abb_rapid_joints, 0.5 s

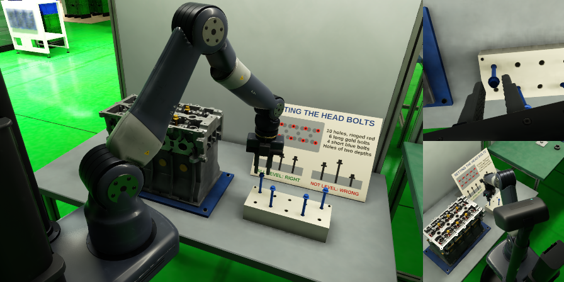R joints 17 44 84 0 51 -42, 516 -141 151, 0 0 -100, 41 -91 0, 27. Torso joints 472. Base. Camera -267 -494 718, 71 51 -48, 58 -81 1
MoveAbsJ [17.3,44.3,84.5,0.3,51.1,-42.0], vmax, fine, tool0;
g_MoveTo 27.0;
Set_torso [471.8];
Set_base [0.0,0.0,0.0];

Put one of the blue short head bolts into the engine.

MoveAbsJ [17.4,45.1,84.6,0.3,50.0,-42.0], vmax, fine, tool0;
g_MoveTo 19.3;
Set_base [0.2,0.2,0.0];
